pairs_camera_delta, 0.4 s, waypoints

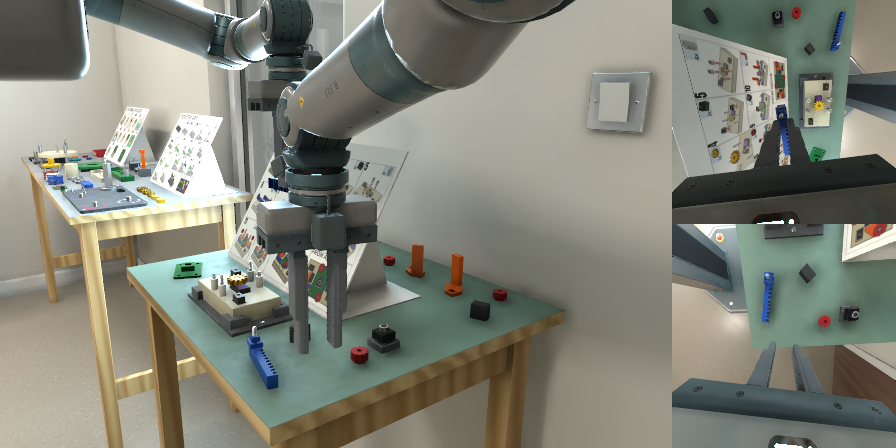R -21 135 623, 0 97 25, 92 -9 37, 30. L -79 -77 905, 0 96 26, -76 17 -62, 14. Base. Camera 367, 0 -97 -25

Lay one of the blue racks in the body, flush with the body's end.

R: position x=+0 y=+0 z=+0 | L: position x=-45 y=+110 z=-49 rotation rx=-0.2 ry=+4.7 rz=+1.6 grip=-5 | base forward=+0 left=+0 turn_left=+0.0
